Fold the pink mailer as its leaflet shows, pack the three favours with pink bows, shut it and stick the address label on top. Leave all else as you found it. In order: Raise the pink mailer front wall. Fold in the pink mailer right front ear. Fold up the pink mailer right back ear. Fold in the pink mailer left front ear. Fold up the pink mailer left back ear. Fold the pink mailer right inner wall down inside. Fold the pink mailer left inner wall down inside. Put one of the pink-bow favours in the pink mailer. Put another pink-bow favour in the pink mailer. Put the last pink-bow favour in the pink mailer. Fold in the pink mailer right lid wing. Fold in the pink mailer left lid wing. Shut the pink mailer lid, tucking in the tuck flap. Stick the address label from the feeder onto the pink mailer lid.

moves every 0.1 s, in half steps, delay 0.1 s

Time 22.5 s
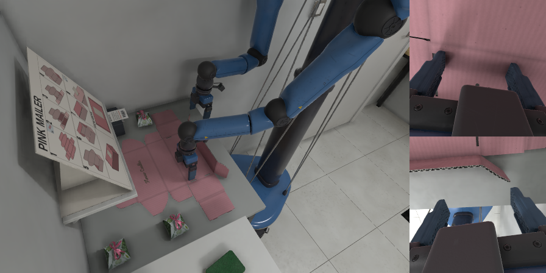C548 R509696457492600496446499584094e573646510 L498718396499600500454500589094e574637404

R487576496499508499500
R487572496500506500500
R491544498500504500500
R494514497
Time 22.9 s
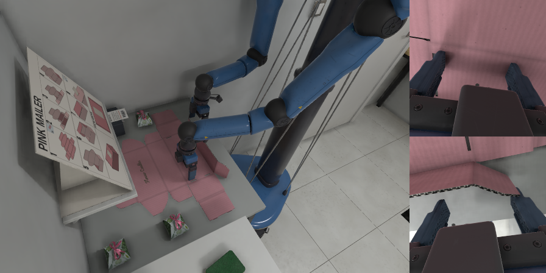C548 R507712457492600496453500588094e572646509 L498718396499600500454500589094e574637404

hold
hold
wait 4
R494504497
hold
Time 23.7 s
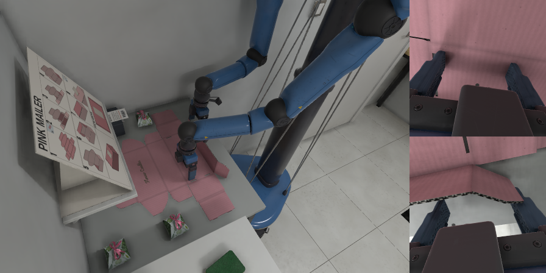C548 R507713457492600496454500589094e572646509 L498718396499600500454500589094e574637404

hold
hold
R503502497499508499480
R504504496499518499500
R497504489499528499500
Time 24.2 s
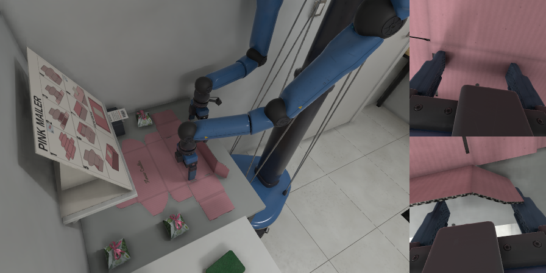C548 R507713457492600495456501590094e572646510 L498718396499600500454500589094e574637404

R486504482499532499495
R475506483499518499500
R468508487500498500518
R468506493501482499500
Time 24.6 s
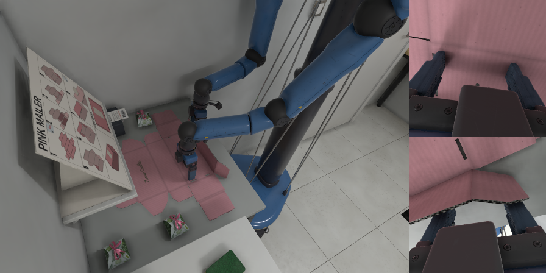C548 R506714454492600496473502596081e570646508 L498718396499600500454500589094e574637404

R473504497503468500500
R474500496503462503500
R480500495503464503500
R481500494503464500500
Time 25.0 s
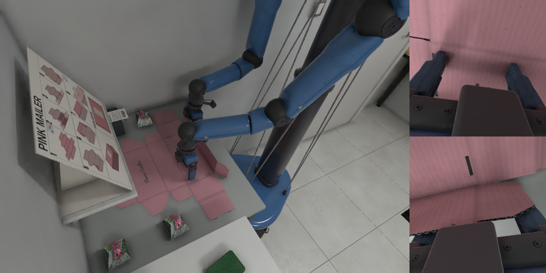C548 R500714453492600495454500589092e567646505 L498718396499600500454500589094e574637404

R481500491503462500493
R482502490504462501500
R485502489504464501489
R485502487503464503500
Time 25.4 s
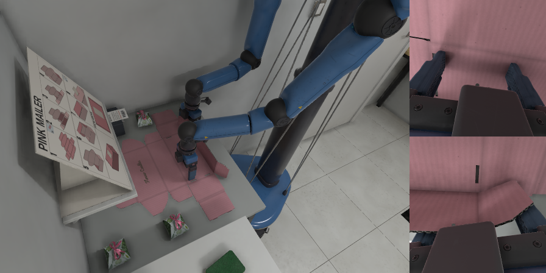C548 R497714452492600496431498572092e564646503 L498718396499600500454500589094e574637404

R486500485503464503480
R492502485503462500500
R491502483501462501489
R494502486503464503500
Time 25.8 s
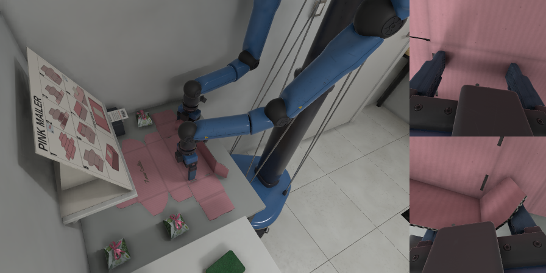C548 R496714450492600496413495549072e562646501 L498718396499600500454500589094e574637404

R494500486503464503493
R498500485503464500500
R498500485503464500490
R501502487503464503486
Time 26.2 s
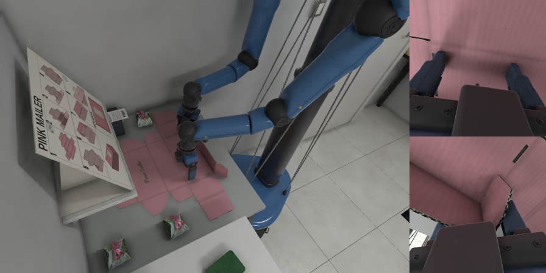C548 R495714447492600496403494523055e560646500 L498718396499600500454500589094e574637404

R499502489503464503490
R502502489503464503490
R504504490503464503490
R504504493501464501490
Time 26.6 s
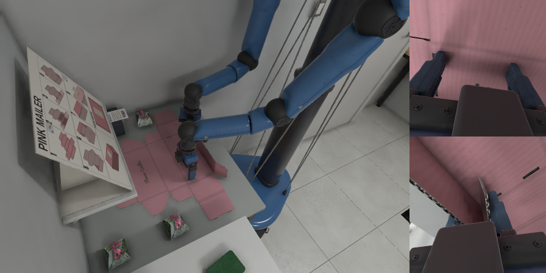C548 R497714445492600496400492494033e561646499 L498718396499600500454500589094e574637404

R505504494501464501490
R505504494503464503486
R506504497504466501500
R500504494501480501500
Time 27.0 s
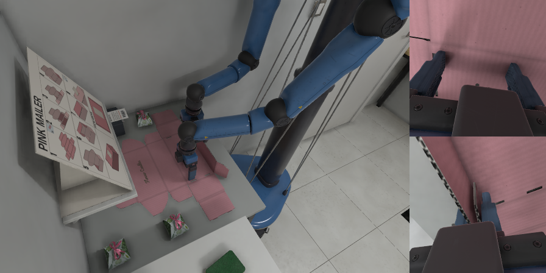C548 R499714445492600496406491466014e562646500 L498718396499600500454500589094e574637404

hold
hold
L513524504
L513510504
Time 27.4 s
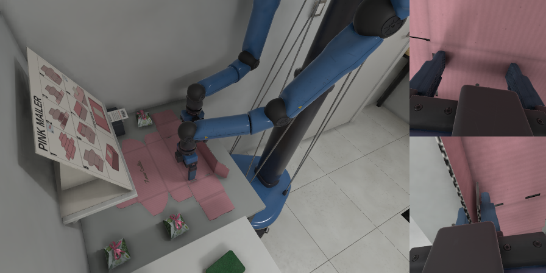C548 R499714445492600495410490457013e562646501 L498718396499600500454500589094e574637404

L512498505
R501504499 L510486504
R509504502 L503484503
R513502504500504500500
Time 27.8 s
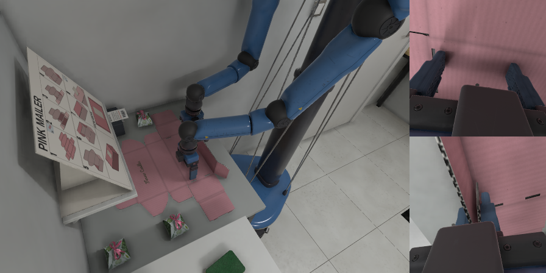C548 R499714444492600495410491457013e562647501 L499717397500600500454500589094e576638404

R514502505
R512504505501502499500 L499502501
L500512500
R504504501 L503524500
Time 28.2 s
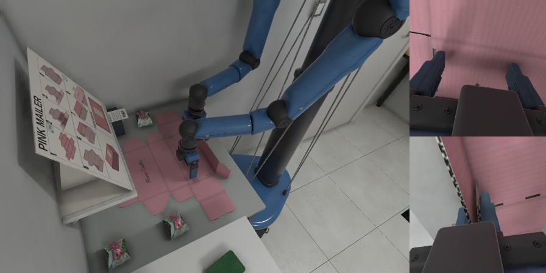C548 R501714445492600496409491459013e564647502 L499716397500600500454500589094e577638404

L506528500
L509528502
L509530502
hold
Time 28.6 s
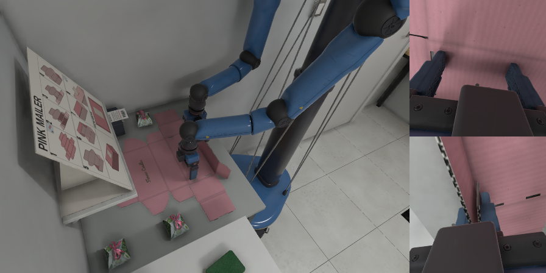C548 R502714445491600495409490459013e564646502 L499718397499600500454500589094e576638404

hold
R497502497500514497521
R494502495500526497536
R491502495500528497500
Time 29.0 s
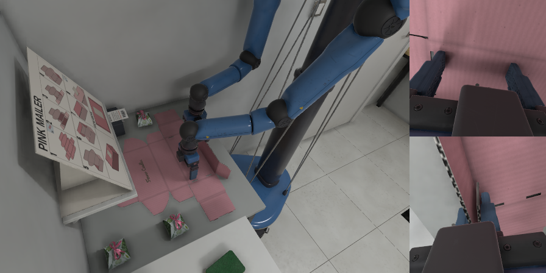C548 R502714445492600495408491463013e564646502 L499718397499600500454500589094e576638404

R487502496499530499500
R487502499499530499500
R489502501497530497521
R490502502497530497500
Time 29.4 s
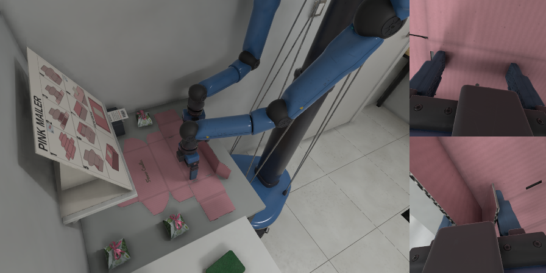C548 R500714444492600496402491484049e562646501 L499718397499600500454500589094e576638404

R489500503499528499512
R490500505499528499500
R492502506499530499500
R493502507499528499500
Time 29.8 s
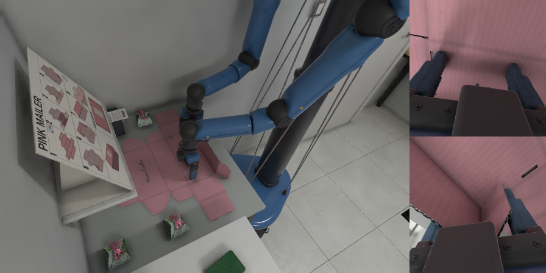C548 R499714445492600496401492507074e562646501 L499718397499600500454500589094e576638404

R493502507499528499500
R493502507497528497500
R495496509497528497511
R496462507501522496500
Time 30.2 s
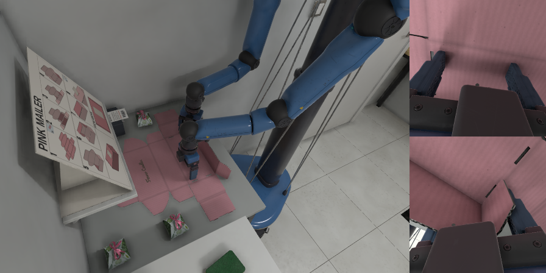C548 R498714447492600496404494529073e562646501 L499718397499600500454500589094e576638404

R497426506505516491500
R499410504505514488500
R492414503505516488510
R460448494504528493500
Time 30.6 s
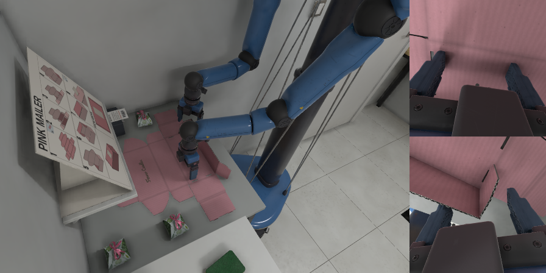C548 R499700449497600498410498543084e561646500 L499718397499600500454500589094e576638404

R428484481501540496500
R415500477500546497500
R414506476501546499500
R416518473499542499500
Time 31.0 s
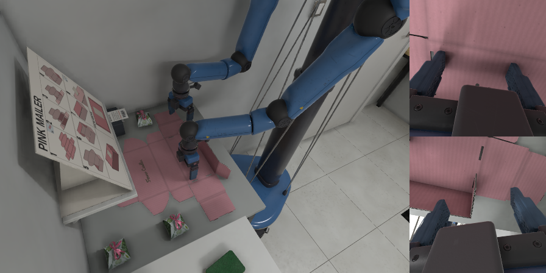C548 R486693446500600499425501566094e550644493 L499718397499600500454500589094e576638404

R421532472497536497500
R428544473496532496500
R436550475494528497500
R459560482497510497500
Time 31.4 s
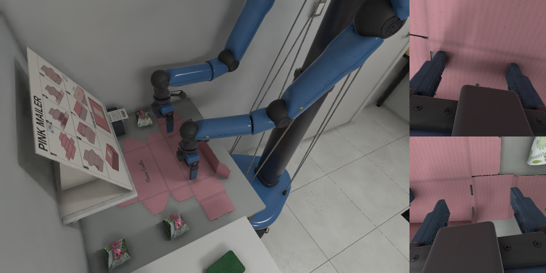C548 R469699441503600498448503585094e535639484 L499718397499600500454500589094e576638404

R481568491500490497500
R494562497500488497500
R497550497501494499500
R498542496
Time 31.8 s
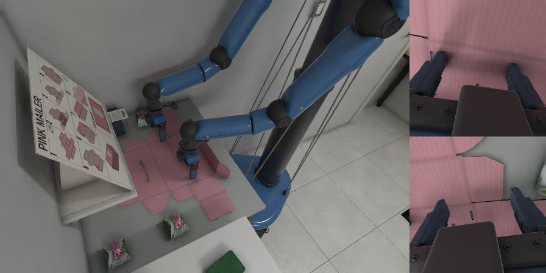C548 R464712439505600497448506585094e527634480 L499718397499600500454500589094e576638404

R500534494
R504520490
R505512483
R506510481497498497500
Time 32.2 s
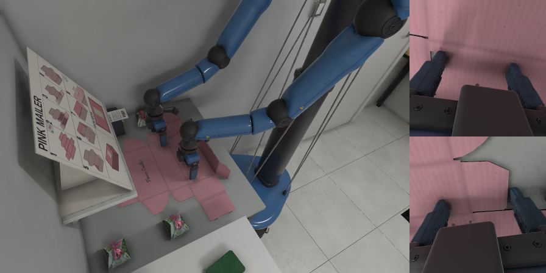C548 R464718438504600498448503585094e525633479 L499718397499600500454500589094e576638404

R504508487
R505506488493498499500
R505504488493498502500
R505502488494496500500
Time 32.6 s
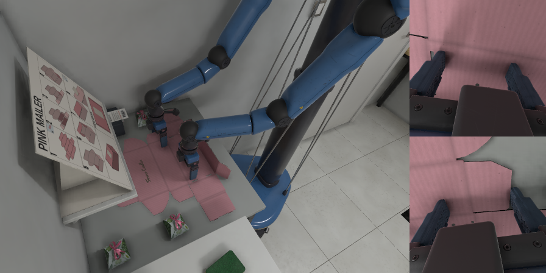C548 R465718437503600498448503586094e526634479 L499718397499600500454500589094e576638404

R505502488493496499500
R504502487493498502500
R504500487492498506500
R504500487489498509500
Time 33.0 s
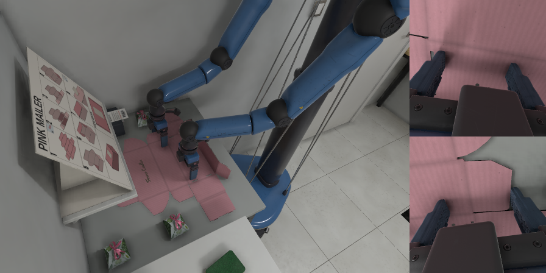C548 R465718437500600496448503585094e529635480 L499718397499600500454500589094e576638404

R505498486486498509500
R505496486482498514500
R505494486478496518500
R505492486478500521500
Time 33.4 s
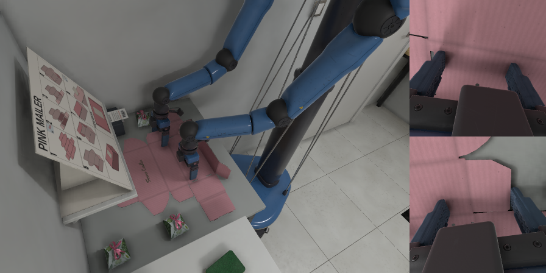C548 R465717437489599488448504585094e536640485 L499718397499600500454500589094e576638404

R503492481478506521500
R502490480482514514500
R499486477486520506486
R499482483489516498500
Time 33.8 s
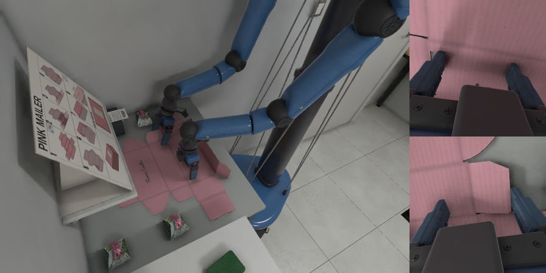C548 R464715436472593477452507587094e546644491 L499718397499600500454500589094e576638404

R501480487488506489471
R502482491492498482500
R505484491502492477460
R510488480513488477460
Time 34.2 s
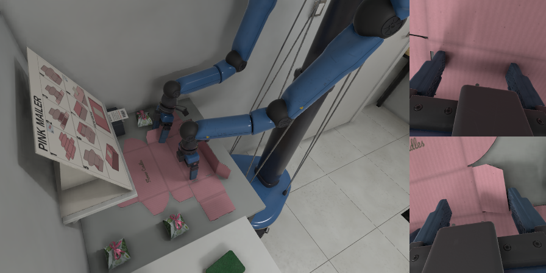C548 R464710435475593474458514590080e546643491 L499718397499600500454500589094e576638404

R515490468520488481465
R519500458523492483500
R520512454523498483500
R518526457516500482500
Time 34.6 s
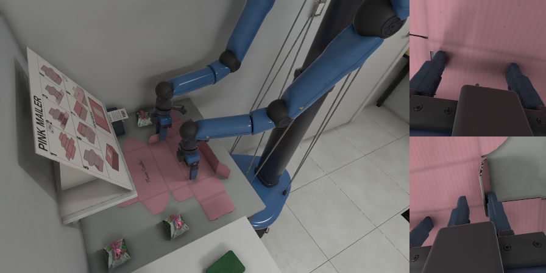C548 R468708429491599486454508588031e537640483 L499718397499600500454500589094e576638404

R515534462509500484500
R510538474505500488500
R506534484503500494500
R501522493
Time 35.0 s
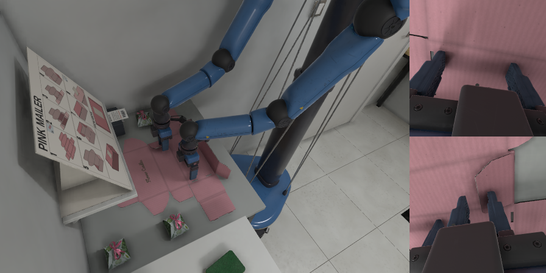C548 R472714421502600495454505589030e529633473 L499718397499600500454500589094e576638404

hold
hold
hold
hold
hold
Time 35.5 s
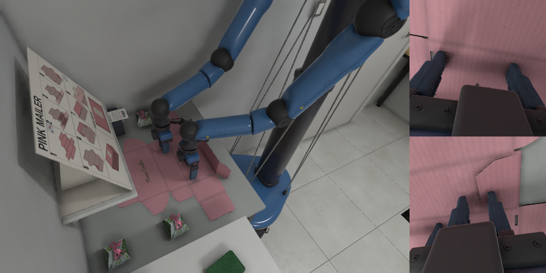C548 R472716421502600496455505589031e528632472 L499718397499600500454500589094e576638404

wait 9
R494492503
R492478509
R488472516
R486472522
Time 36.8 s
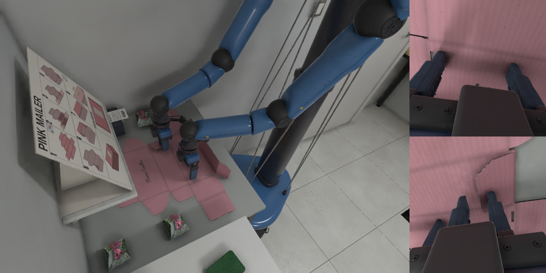C548 R472712422502600495454505589030e529633473 L499718397499600500454500589094e576638404

R484478523
R484484521
R484490521
R485492519 L509526502
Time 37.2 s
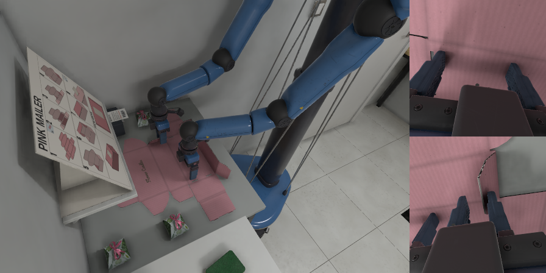C548 R469707427502600495455505589030e530635477 L499718397499600500454500589094e576638404

R485490519 L511502499
R485488519 L515472498
R490484518 L521440495499500504500
R498480514500500500520 L535422494496500507500
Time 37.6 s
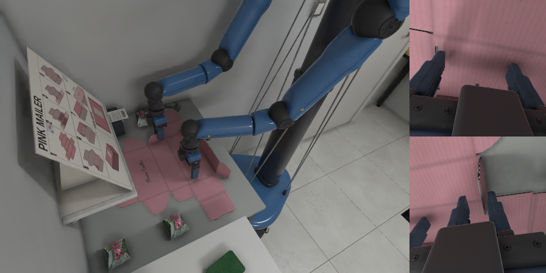C548 R466705432503600495455506589030e530636479 L501713397500600500454500589094e579639404

R518476498501500501500 L554418494495500509500
R541478478 L563420495495500509500
R565490473504500501500 L576436499496500507500
R577506475506500503540 L589456505497500506500
